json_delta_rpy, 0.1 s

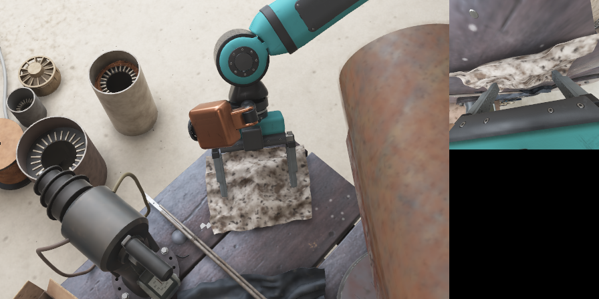R 733 -936 620, 70 9 -70, -12 99 0, 110. Camera 1113 -912 1555, -43 -8 -90, 0 100 -9

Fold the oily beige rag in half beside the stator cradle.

{"arm": {"position": {"x": -1.5, "y": 12.9, "z": 2.9}, "rotation": {"roll": 0.0, "pitch": 0.1, "yaw": -0.8}, "grip": 0.91}}
